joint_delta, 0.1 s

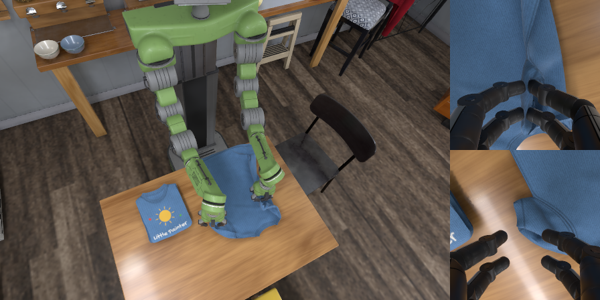R joints 0 19 50 40 54 -140 -11, 607 -200 91, 0 0 -100, 42 91 0, 40, tips 18 -28 147, 18 28 147, -18 28 147, -18 -28 147. L joints -16 22 44 42 53 -138 -41, 594 45 80, 0 0 -100, 33 94 -1, 0, tips 19 9 144, 18 -7 143, -18 -7 144, -18 8 144. Torso joints 639. Base. Camera 863 -344 1205, -43 27 -86, 44 90 6

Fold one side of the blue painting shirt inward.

R500500500500500500500499t500500500i500500500m500500500r500500500 L487512472502484522467500t499479488i500528483m500529482r500471482 B500500500
